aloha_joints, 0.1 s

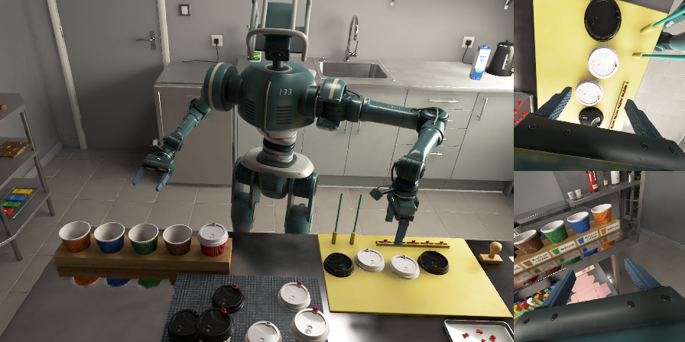R joints -48 33 20 132 12 -22 26, 364 -370 84, 93 -1 -38, 0 -100 0, 89. L joints 87 91 -91 105 -91 86 -58, 359 489 146, 0 -1 -100, -95 -32 0, 96. Torso joints 502. Base. Camera 1374 423 898, -80 -29 -52, -36 93 3
[1.513, 1.597, -1.586, 1.826, -1.582, 1.494, -1.018, 0.87, -0.833, 0.584, 0.348, 2.310, 0.217, -0.379, 0.459, 0.81, 0.502, 0.000, 0.000, 0.000]

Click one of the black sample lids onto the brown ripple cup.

[1.492, 1.667, -1.570, 1.732, -1.574, 1.490, -1.173, 0.87, -0.832, 0.583, 0.348, 2.310, 0.217, -0.381, 0.459, 0.81, 0.502, 0.000, 0.000, 0.000]
